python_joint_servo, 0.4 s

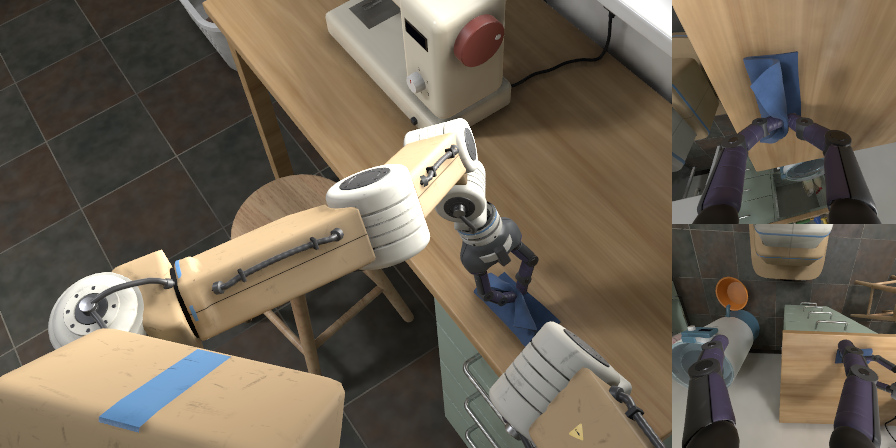R joints 120 -7 -106 90 -70 29 98, 347 -18 1009, 0 0 -100, 0 100 0, 126, tips 0 -74 146, 0 74 147. L joints 91 -10 130 60 63 -1 36, 518 253 816, 18 -31 -93, 98 2 18, 0, tips 0 10 145, 0 -8 145. Torso joints 510. Camera 125 -178 1900, 18 53 -83, 85 -51 -14
right.servo_j([2.096, -0.131, -1.858, 1.567, -1.214, 0.500, 1.715])
right.gripper.move(0.126)
right.move_thumb(0.000, -0.074, 0.146)
right.move_index(0.000, 0.074, 0.147)
left.servo_j([1.585, -0.180, 2.261, 1.039, 1.098, -0.012, 0.622])
left.gripper.move(0.000)
left.move_thumb(0.000, 0.010, 0.145)
left.move_index(0.000, -0.008, 0.145)
torso.move(0.510)

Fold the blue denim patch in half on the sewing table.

right.servo_j([2.095, -0.130, -1.858, 1.569, -1.215, 0.500, 1.716])
left.servo_j([1.444, -0.076, 2.220, 0.686, 1.098, 0.036, 0.814])
left.move_thumb(0.000, 0.006, 0.144)
left.move_index(0.000, -0.002, 0.142)
